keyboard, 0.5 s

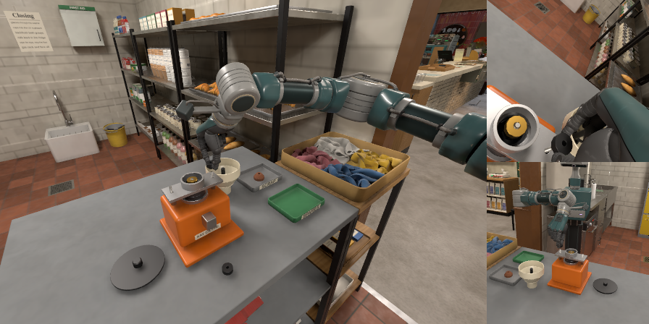R -86 271 498, 0 100 0, -60 0 80, 10, tips 15 29 124, 16 64 126, 7 45 63, -10 43 56, -22 42 51. Base. Camera 467, 0 48 88, 100 1 0

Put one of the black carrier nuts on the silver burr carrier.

> x10 index 0 -1 -1
